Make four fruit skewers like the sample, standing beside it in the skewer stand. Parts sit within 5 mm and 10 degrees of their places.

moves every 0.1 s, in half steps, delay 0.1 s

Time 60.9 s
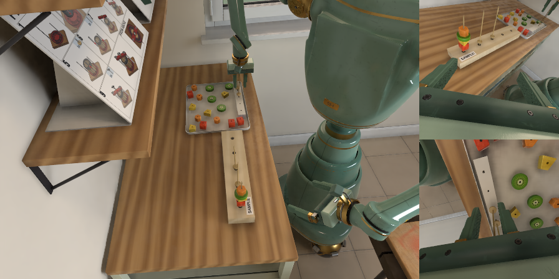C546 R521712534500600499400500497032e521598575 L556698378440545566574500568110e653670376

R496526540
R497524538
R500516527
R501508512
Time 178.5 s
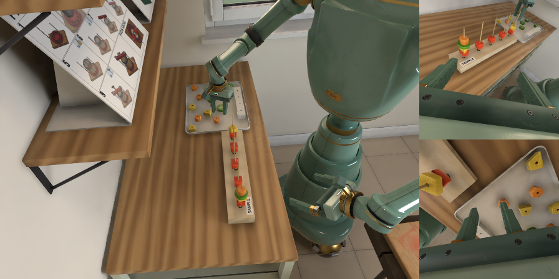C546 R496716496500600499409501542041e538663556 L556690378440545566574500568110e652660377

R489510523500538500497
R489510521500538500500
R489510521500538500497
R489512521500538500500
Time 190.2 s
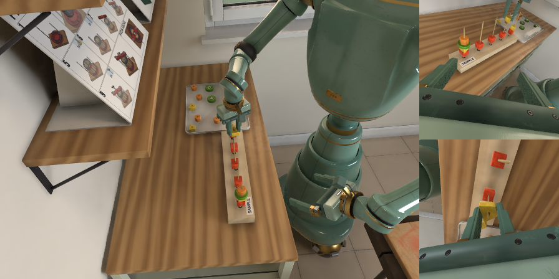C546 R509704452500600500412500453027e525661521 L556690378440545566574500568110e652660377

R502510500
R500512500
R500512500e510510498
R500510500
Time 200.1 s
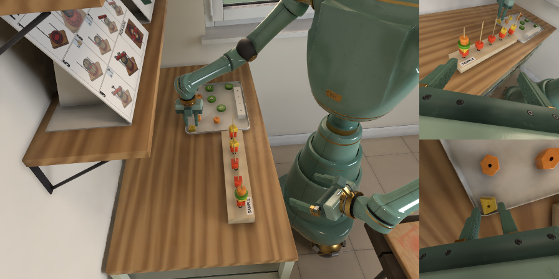C546 R465733496499600501600501492033e528664530 L556690378440545566574500568110e652660377

R500522502
R500518502
R500510502
hold
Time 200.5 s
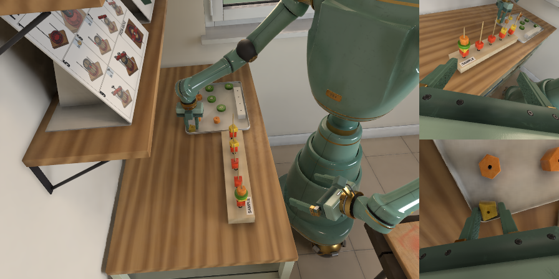C546 R465738496499600501600501492033e528664528 L556690378440545566574500568110e652660377

hold
R500498500500500500497
R500500500500500500497
R500500500500500500497
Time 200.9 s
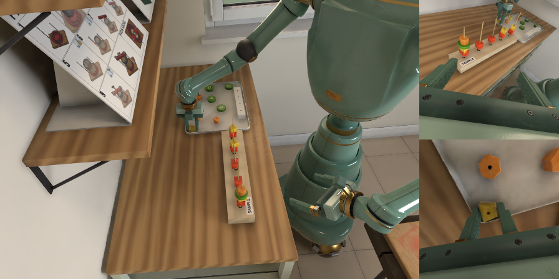C546 R465738497499600501600501492030e528664528 L556690378440545566574500568110e652660377

hold
R500498500500500500497
hold
R500498500500500500497
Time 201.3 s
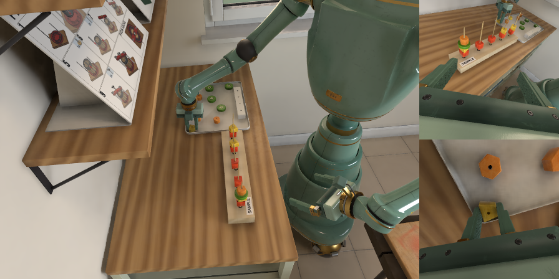C546 R465739497499600501600501492028e527663528 L556690378440545566574500568110e652660377

R500498500500500500497
R502500501500500500497
R502500501500500500497
R500498500500500500497
R500498500500500500497
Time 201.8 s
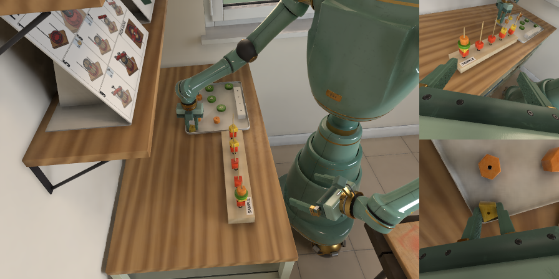C546 R465739497499600501600501492027e528664528 L556690378440545566574500568110e652660377

R500500500500500500497
R500500500500500500497
R500498500500500500497
R500496500500500500497
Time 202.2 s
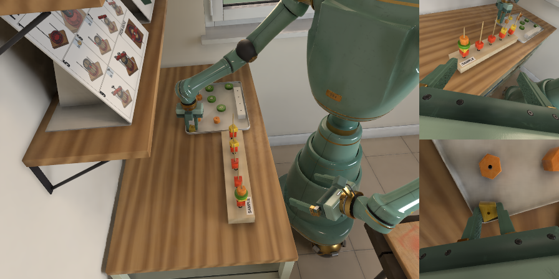C546 R465739496500600501600501492027e527663528 L556690378440545566574500568110e652660377

R500480502500500500497
R502462501500498500497
R506450499500492500497
R511444493500482500497
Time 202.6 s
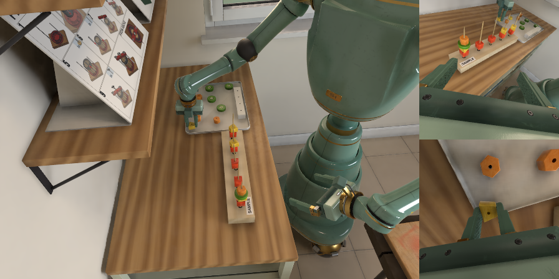C546 R465733497499600501600501493027e528664529 L556690378440545566574500568110e652660377

R516446490500468500497
R522450488500456498497
R523450486500452498497
R523450486501450498500
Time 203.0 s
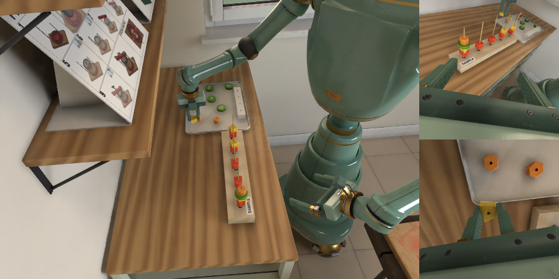C546 R469721494499600501598501519027e529664534 L556690378440545566574500568110e652660377

R523450486501450498497
R523450486500450498500
R525452484500452498500
R524454482500452498500
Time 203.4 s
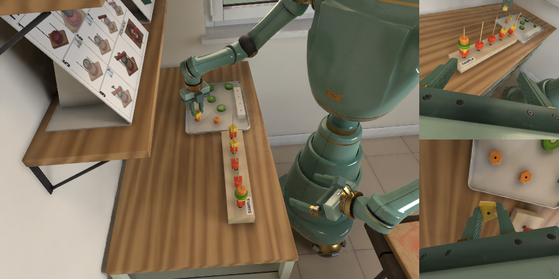C546 R474711491499600500585501553027e529664537 L556690378440545566574500568110e652660377

R522456482500450500500
R522456482502450500500
R524458480501452498500
R522462474500450498500
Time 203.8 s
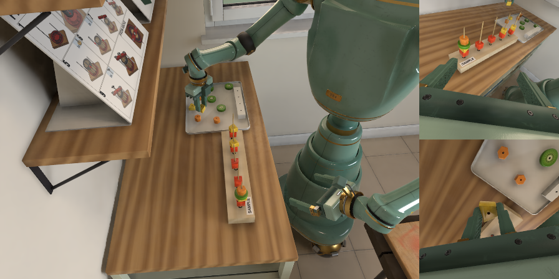C546 R479701487498600501560500580027e527662539 L556690378440545566574500568110e652660377

R521470470500450498500
R520476466500450498500
R523482459500452498500e482486484
R524488455500452500500
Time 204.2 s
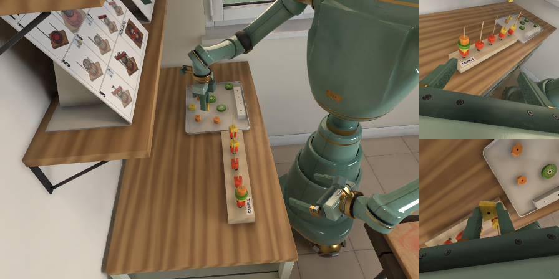C546 R483695480499600500526500596027e524659538 L556690378440545566574500568110e652660377

R521492452500452500500
R522494447500452498497
R522496447500452498497e489492466
R521496450498452500497
